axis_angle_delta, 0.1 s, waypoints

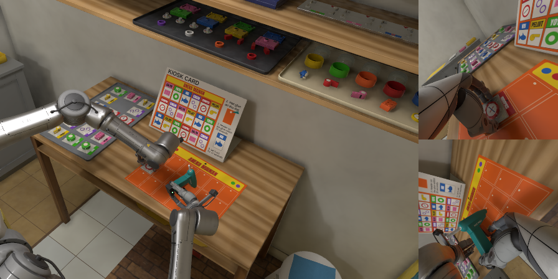R 620 -180 131, 6 100 4, 46 1 -89, 41, tips 14 26 137, 27 102 138, 7 65 129, -16 64 127. L 681 49 19, 0 2 -100, 14 -99 -2, 46, tips 13 -18 134, 26 -81 136, 6 -81 136, -11 -44 67. Base. Camera 93 -716 1063, 58 45 -68, 68 -73 9

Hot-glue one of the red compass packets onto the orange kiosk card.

right position: 0.0 0.0 0.0; rotation: -0.82 -0.11 0.56 0.4; gripper: 2.7; thumb: 0.8 4.1 -1.4; index: 0.0 0.0 0.0; middle: -0.2 -1.5 -0.8; ring: 0.3 -1.5 -0.7
left position: 0.0 0.0 -0.2; rotation: 0.04 -0.77 0.64 0.4; gripper: 3.2; thumb: 0.0 -0.2 0.0; index: 0.0 0.2 0.0; middle: 0.0 0.2 0.0; ring: 0.0 0.0 0.1
base: -0.1 0.0 0.0
